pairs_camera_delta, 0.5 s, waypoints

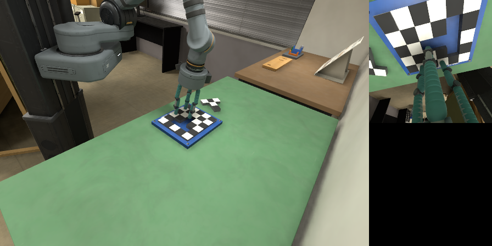R -2 -51 807, -19 73 66, -22 63 -75, 54. Base. Camera 478, 9 -80 -60

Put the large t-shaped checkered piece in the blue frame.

position x=+1 y=+0 z=-2 | base forward=+0 left=+0 turn_left=+0.0
